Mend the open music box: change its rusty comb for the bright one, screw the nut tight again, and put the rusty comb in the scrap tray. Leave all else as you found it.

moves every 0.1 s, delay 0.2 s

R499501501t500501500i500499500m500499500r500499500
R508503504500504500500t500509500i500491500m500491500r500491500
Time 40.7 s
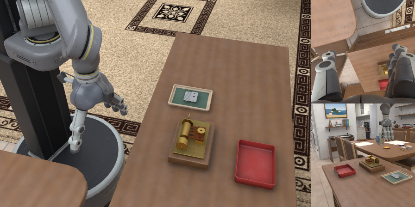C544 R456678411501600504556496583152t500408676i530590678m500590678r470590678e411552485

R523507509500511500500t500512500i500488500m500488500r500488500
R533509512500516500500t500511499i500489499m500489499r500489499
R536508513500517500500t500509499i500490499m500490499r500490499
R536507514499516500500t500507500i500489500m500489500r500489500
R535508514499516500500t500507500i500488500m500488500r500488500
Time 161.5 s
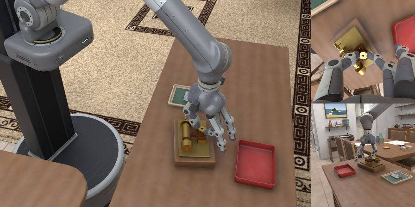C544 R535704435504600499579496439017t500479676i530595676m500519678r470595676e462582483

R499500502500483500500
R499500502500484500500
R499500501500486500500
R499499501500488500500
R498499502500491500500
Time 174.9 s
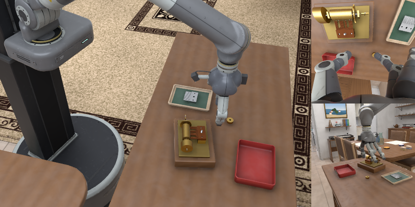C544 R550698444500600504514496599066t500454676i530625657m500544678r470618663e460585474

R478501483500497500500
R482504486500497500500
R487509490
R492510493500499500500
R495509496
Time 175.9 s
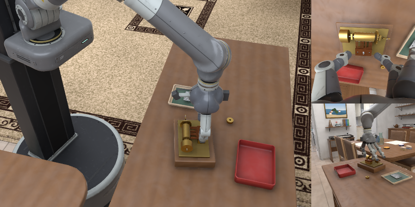C544 R536702431499600505507496600066t500454676i530625657m500544678r470619662e452583467

R499505502
R499508502
R499509502
R498509502
R498508502
R499507502
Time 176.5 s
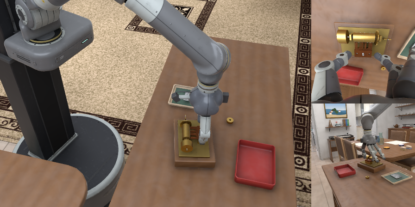C544 R536705432499600505507496600066t500454676i530625657m500544678r470619662e453584467

R500505502
hold
hold
hold
Rt500505500m500495500
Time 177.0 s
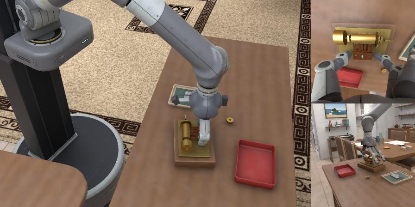C544 R536708432499600504507496600066t500454676i530625657m500544678r470619662e454585466

hold
Rt500505500m500495500
Rt500505500m500495500
Rt500505500m500495500
Rt500501500m500495500
Rm500494500
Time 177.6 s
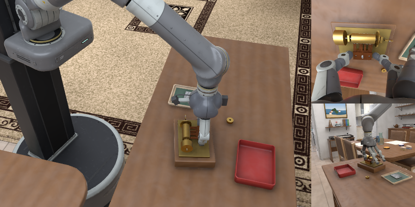C544 R536708432499600504507496600054t500459676i530625657m500537678r470619662e454585466

Rt500505499i500498501m500492498r500505496
Rt500511498i500493506m500485496r500501499
Rt500516496i500493506m500480494r500497503
Ri500492506r500493506
Rt500516496i500492506m500479494r500493506
Ri500492506r500493505
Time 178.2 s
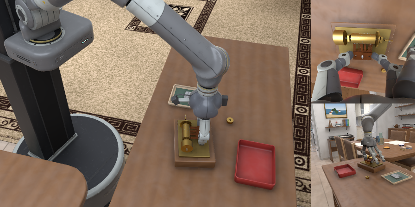C544 R536708432499600505507496600050t500461676i530619662m500534678r470617664e454585466

Rt500515497i500492505r500495504
Ri500492505r500495503
Ri500492505r500496502
Ri500492505r500499501
Ri500492504
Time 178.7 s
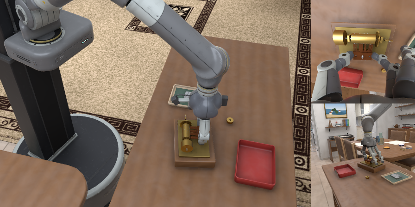C544 R536708432499600505507496600050t500461676i530608669m500534678r470609669e454585466

Ri500493504
hold
Ri500496502
hold
hold
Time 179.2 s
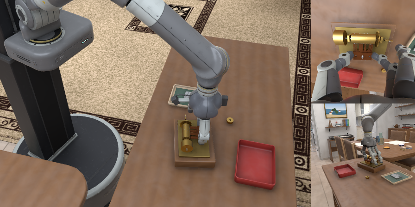C544 R536708432499600505507496600050t500461676i530597676m500534678r470606672e454585466

R498499501
R498498502
R498497502
R498497502
R498497502
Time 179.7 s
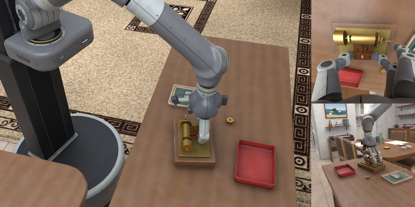C544 R536708432499600504507496600050t500461676i530595677m500534678r470606671e454585467

R498497502
R498496501
R498495501
R498496501
R498497501
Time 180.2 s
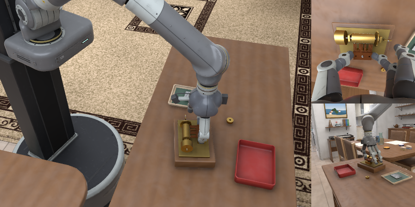C544 R536706432499600505507496600050t500461676i530595677m500534678r470606671e453584467

hold
hold
hold
R498498501
R498496501
R498494501
